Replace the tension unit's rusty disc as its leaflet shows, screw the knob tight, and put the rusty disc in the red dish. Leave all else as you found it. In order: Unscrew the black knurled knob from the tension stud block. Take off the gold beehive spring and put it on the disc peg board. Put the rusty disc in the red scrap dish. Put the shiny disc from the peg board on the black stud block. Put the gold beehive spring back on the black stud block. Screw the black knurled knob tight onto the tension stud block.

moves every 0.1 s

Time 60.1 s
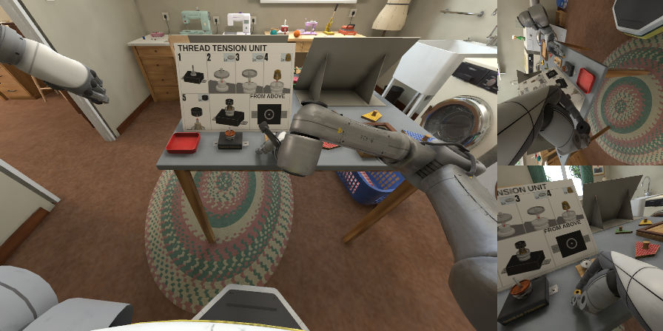C546 R513594359443571542559500580002t517539634i517565635m507549568r489547560e611572317 L396553363474571566405468496013t515470634i516431635m507451569r489454561e356520254 E505546

Rt500499500i500501500 Lt498492498
Lt498492498
Ri500501500 Lt498492498
Rt500499500i500501500 Lt498492498
R501496498t500496500i500504500 Lt498492498
R504487497t498489500i499509500m500500502r500498504 Lt498492498
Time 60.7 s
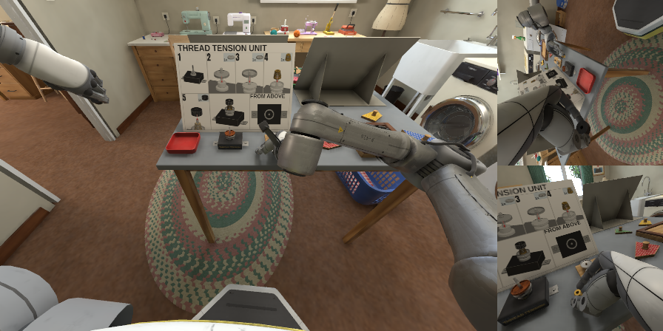C546 R513593358443571542559500580007t516535634i517569635m507549568r489547560e611572317 L396553363474571566405468496013t515470634i516431635m507451569r489454561e356520254 E505546

R503477497t498487499i499511500m500498508r500499505 Lt498492498
R498469498500498500500t498487499i500512500m500500508r500499506 Lt498492498
R488468503500496500500t499491500i500508500m500500507r500499506e489485509 Lt498492498
R472476512500494500500i500504500m499500505 Lt498492498
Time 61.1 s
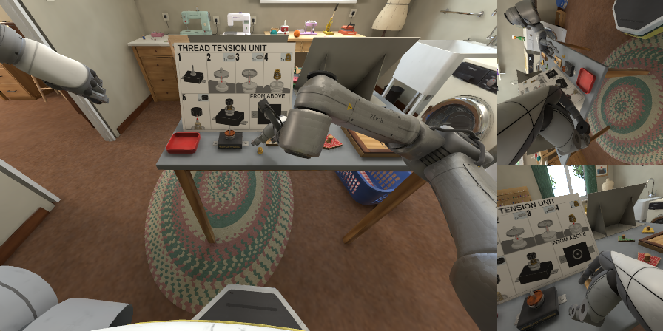C546 R509580360442571540556500583028t514520634i516582635m507548576r489545568e609565320 L396553363474571566405468496013t515470634i516431635m507451569r489454561e356520254 E505546

R462486518500493500500i500500501m499499504r500498504 Lt498492498
R463492517501494500500i500499500 Lt498492498
R470498513501495500500r500499502 Lt498492498
R478503510501497501500 Lt498492498
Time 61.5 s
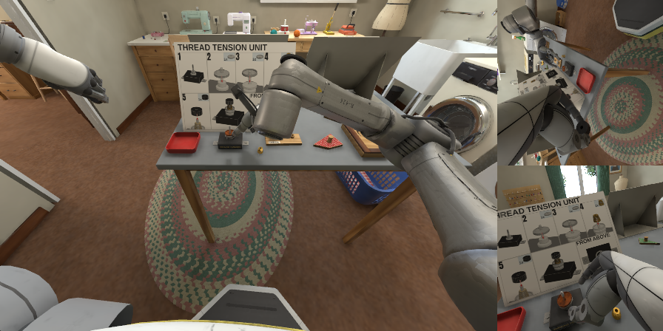C546 R494578366439571534549500587029t513519634i516582635m506547580r489543571e597562326 L396553363474571566405468496013t515470634i516431635m507451569r489454561e356520254 E505546

R483509509 Lt498492498
R486513507 Lt498492498
R489514506 Lt498492498
R491512504500499500500 Lt498492498
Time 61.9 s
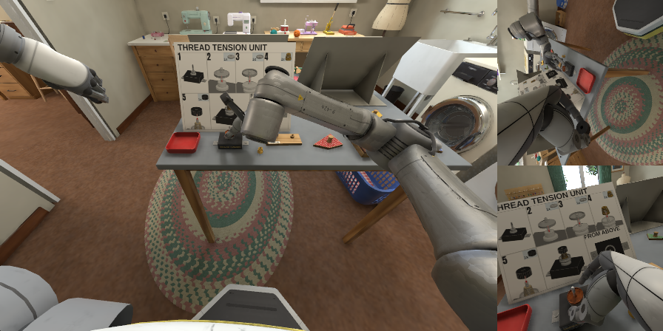C546 R488584370438571534549500587029t513519634i516582635m506547580r489543571e592565327 L396553363474571566405468496013t515470634i516431635m507451569r489454561e356520254 E505546

R495508502 Lt498492498
R498503500 Lt498492498
R500500499 Lt498492498
Lt498492498
Lt498492498
Lt498492498
Lt498492498
Lt498492498
Lt498492498
Lt498492498
Lt498492498
Rt501503500i500498500 Lt498492498
Rt501505500i500496500 Lt498492498
